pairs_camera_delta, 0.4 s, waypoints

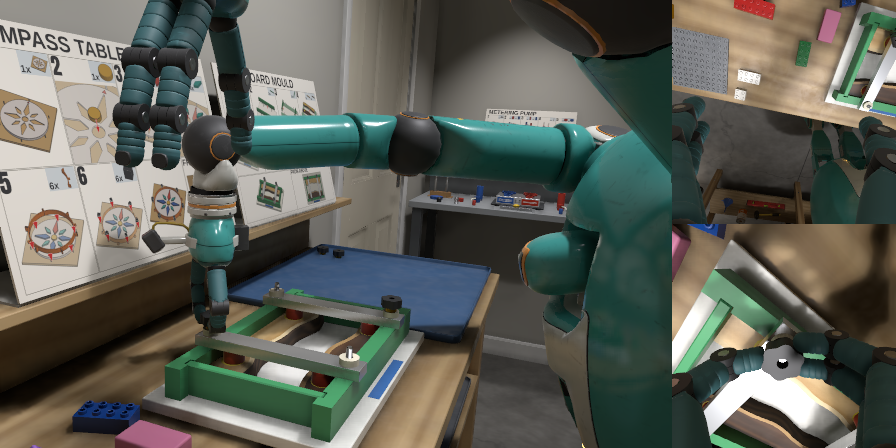R -162 133 712, -5 98 19, -37 -19 91, 20, tips 0 -22 129, 12 15 130, -12 16 131. L -95 -60 389, -5 98 19, 20 -18 96, 126, tips 0 75 145, 12 -74 147, -12 -74 147. Base. Camera 1218, 5 -98 -19

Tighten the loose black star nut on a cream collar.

R: position x=+1 y=-1 z=-1 rotation rx=-0.2 ry=+3.2 rz=+0.6 grip=-15 thumb thumb_x=+0 thumb_y=+14 thumb_z=-7 index index_x=+0 index_y=-11 index_z=-6 middle middle_x=+0 middle_y=-14 middle_z=-8 | L: position x=+1 y=+0 z=+0 | base forward=+0 left=+0 turn_left=+0.0
